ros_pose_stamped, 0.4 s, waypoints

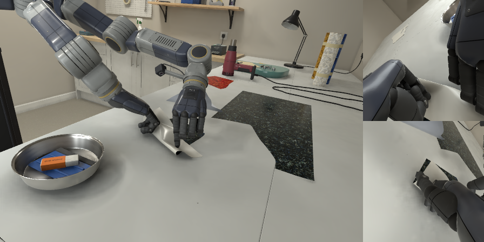R 560 60 -7, 2 2 -100, 56 83 2, 0, tips 65 94 81, 22 70 100, 4 70 105, -12 67 100, -30 60 86. L 698 58 14, 7 -21 -97, -29 93 -22, 0, tips 21 -44 80, 17 -47 124, 6 -43 75, -10 -40 66, -22 -39 60. Camera 897 -362 282, -39 83 -41, 88 46 9
right_pose: {position: {x: 0.5600, y: 0.0596, z: -0.0066}, orientation: {x: 0.294, y: 0.956, z: 0.010, w: 0.006}}
right_gripper: {position: 0.0000}
right_thumb: {thumb_x: 0.0648, thumb_y: 0.0943, thumb_z: 0.0805}
right_index: {index_x: 0.0225, index_y: 0.0695, index_z: 0.0998}
right_middle: {middle_x: 0.0035, middle_y: 0.0698, middle_z: 0.1051}
right_ring: {ring_x: -0.0125, ring_y: 0.0674, ring_z: 0.1004}
right_little: {little_x: -0.0304, little_y: 0.0598, little_z: 0.0860}
left_pose: {position: {x: 0.6984, y: 0.0584, z: 0.0138}, orientation: {x: -0.148, y: 0.983, z: -0.111, w: 0.018}}
left_gripper: {position: 0.0000}
left_thumb: {thumb_x: 0.0213, thumb_y: -0.0440, thumb_z: 0.0802}
left_index: {index_x: 0.0174, index_y: -0.0466, index_z: 0.1241}
left_middle: {middle_x: 0.0063, middle_y: -0.0433, middle_z: 0.0746}
left_ring: {ring_x: -0.0098, ring_y: -0.0402, ring_z: 0.0661}
left_little: {little_x: -0.0217, little_y: -0.0392, little_z: 0.0596}

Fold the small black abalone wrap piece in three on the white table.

right_pose: {position: {x: 0.5315, y: 0.0824, z: -0.0124}, orientation: {x: 0.281, y: 0.960, z: 0.001, w: -0.001}}
right_thumb: {thumb_x: 0.0643, thumb_y: 0.0943, thumb_z: 0.0805}
right_index: {index_x: 0.0223, index_y: 0.0696, index_z: 0.0994}
right_middle: {middle_x: 0.0060, middle_y: 0.0733, middle_z: 0.1066}
right_ring: {ring_x: -0.0130, ring_y: 0.0671, ring_z: 0.0997}
right_little: {little_x: -0.0305, little_y: 0.0604, little_z: 0.0858}
left_pose: {position: {x: 0.6992, y: 0.0597, z: 0.0090}, orientation: {x: -0.151, y: 0.982, z: -0.112, w: 0.016}}
left_thumb: {thumb_x: 0.0219, thumb_y: -0.0433, thumb_z: 0.0807}
left_index: {index_x: 0.0164, index_y: -0.0506, index_z: 0.1251}
left_middle: {middle_x: 0.0063, middle_y: -0.0433, middle_z: 0.0745}
left_ring: {ring_x: -0.0099, ring_y: -0.0402, ring_z: 0.0660}
left_little: {little_x: -0.0217, little_y: -0.0393, little_z: 0.0597}
